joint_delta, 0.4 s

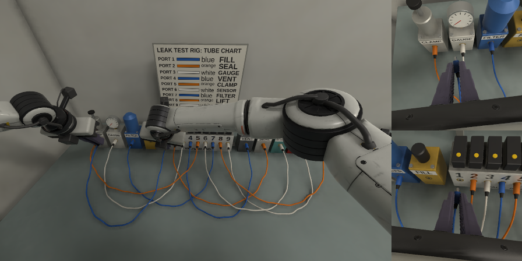R joints 94 -9 -111 61 -109 56 -91, 626 114 81, 55 13 -82, -6 -98 -19, 11. L joints 100 61 -109 96 -110 54 -134, 612 356 115, 54 2 -84, 3 -100 0, 11. Torso joints 388. Base. Head 0 38. Camera 156 0 519, 79 0 -62, 0 -100 0

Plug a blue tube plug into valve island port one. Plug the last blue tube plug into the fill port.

R465484495431504469453489 L490493503488522477446489 B500500500 E501500
